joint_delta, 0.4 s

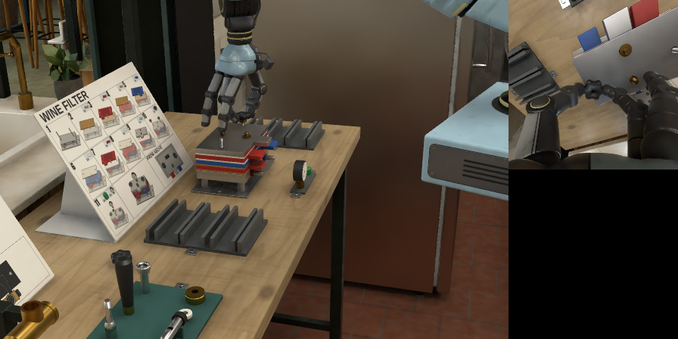R joints -21 55 -45 92 46 53 -121, 780 -104 142, -1 0 -100, 17 99 0, 28, tips 0 -27 175, 30 94 176, 0 25 177, -30 95 176. Torso joints 631. Camera -209 1205 684, 54 -74 -39, -81 -58 -2

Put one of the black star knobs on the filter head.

R502503504500503495499485t500529487i500500500m500456476r500500500
